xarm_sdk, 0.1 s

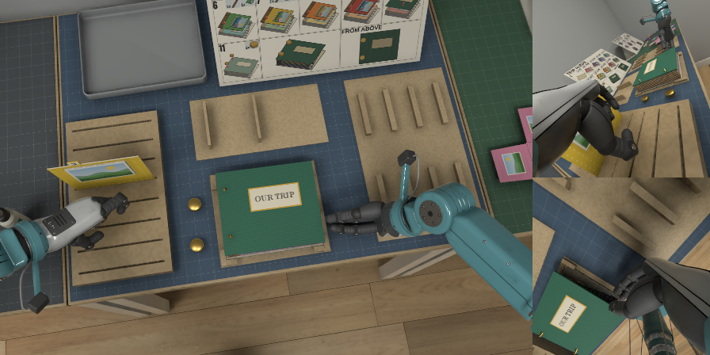R 465 -297 44, 15 91 -37, -6 -37 -93, 14, tips 15 32 125, 21 61 125, 4 61 126. L 506 93 82, 12 -32 -94, -57 75 -33, 27, tips 16 -18 107, 16 -77 107, 6 -43 74. Base. Camera 275 -143 979, 29 -4 -95, -14 -99 0
right.set_servo_cartesian([464.6, -297.2, 43.8, -111.9, 0.0, -9.5])
right.set_gripper_position(124)
right.move_thumb(14.7, 32.4, 124.6)
right.move_index(21.2, 61.3, 125.2)
right.move_middle(4.0, 61.5, 125.7)
left.set_servo_cartesian([505.9, 92.6, 81.6, -160.6, -5.2, -144.9])
left.set_gripper_position(243)
left.move_thumb(16.0, -17.5, 106.8)
left.move_index(16.2, -76.7, 107.5)
left.move_middle(6.3, -43.3, 74.1)
base.move(0.0, 0.0, 0.0)

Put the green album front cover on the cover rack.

right.set_servo_cartesian([465.0, -294.2, 43.8, -112.0, -0.1, -9.4])
right.set_gripper_position(128)
right.move_thumb(14.6, 32.5, 124.6)
right.move_index(21.2, 61.9, 125.5)
right.move_middle(4.0, 61.4, 125.7)
left.set_servo_cartesian([506.0, 92.6, 81.9, -160.6, -5.2, -144.9])
left.set_gripper_position(241)
left.move_thumb(15.6, -16.9, 106.7)
left.move_index(16.3, -76.6, 107.6)
left.move_middle(6.3, -43.3, 74.2)
